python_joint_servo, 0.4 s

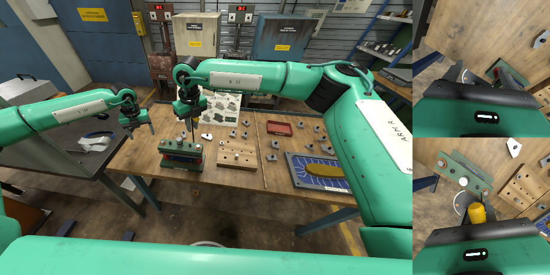R joints 101 8 -92 90 -79 89 -136, 538 83 258, 0 1 -100, 62 -78 -1, 19. L joints 91 57 -94 101 -90 86 -114, 590 338 153, 0 0 -100, 38 -93 0, 86. Torso joints 686. Base. Head 3 46. Camera 137 9 619, 69 3 -72, 5 -100 0
right.servo_j([1.770, 0.139, -1.598, 1.571, -1.376, 1.561, -2.380])
right.gripper.move(0.019)
left.servo_j([1.586, 0.995, -1.646, 1.757, -1.576, 1.506, -1.995])
left.gripper.move(0.086)
torso.move(0.686)
base.move(0.000, 0.000, 0.000)
head.move(0.051, 0.798)

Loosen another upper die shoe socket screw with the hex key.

right.servo_j([1.800, 0.379, -1.613, 1.803, -1.352, 1.556, -2.257])
right.gripper.move(0.011)
left.servo_j([1.647, 0.863, -1.633, 1.854, -1.520, 1.554, -1.239])
left.gripper.move(0.073)
torso.move(0.684)
head.move(0.053, 0.798)
